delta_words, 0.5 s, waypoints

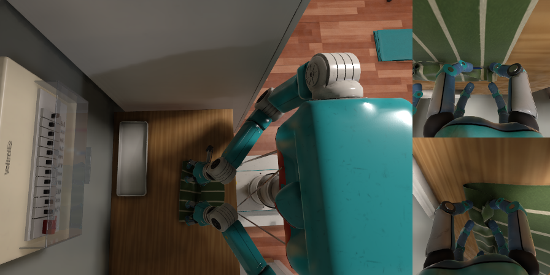R -51 1084 56, -50 87 0, 51 30 -81, 44, tips 0 -28 123, 29 0 123, 0 29 123, -29 0 123. L -49 1082 -92, -50 87 0, 61 35 -71, 44, tips 0 29 123, 28 0 123, 0 -28 123, -28 0 123. Base. Camera 1111, 0 98 18, 100 0 0

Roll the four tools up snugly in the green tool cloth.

R up 29 near 2 open 1t500500500i500500500r500500500 L up 29 open 1t500500500i500500500m500499500r500500500 B500500500
